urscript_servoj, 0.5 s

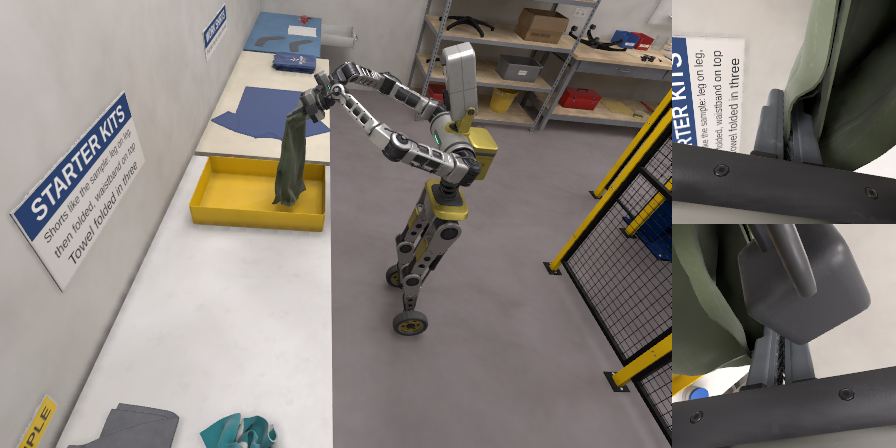R joints 108 19 -78 67 63 -65 -39, 677 -64 1335, 83 20 -52, 54 -7 84, 4. L joints 105 4 -77 45 54 -66 -51, 724 56 1314, 84 -2 -54, -54 7 -84, 4. Torso joints 487. Base. Camera 645 1373 2010, -8 -72 -68, -99 2 11
servoj([1.8763, 0.3337, -1.3653, 1.1746, 1.1042, -1.1310, -0.6850]) # right
rq_move(246) # right
servoj([1.8380, 0.0781, -1.3376, 0.7828, 0.9344, -1.1595, -0.8962]) # left
rq_move(247) # left
set_torso([0.487])
set_base([0.000, 0.000, 0.0000])

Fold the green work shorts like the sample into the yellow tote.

servoj([1.8762, 0.3325, -1.3688, 1.1638, 1.0961, -1.1321, -0.6824]) # right
rq_move(253) # right
servoj([1.8350, 0.0794, -1.3384, 0.7710, 0.9332, -1.1537, -0.9055]) # left
rq_move(244) # left
set_base([0.052, 0.000, 0.0000])
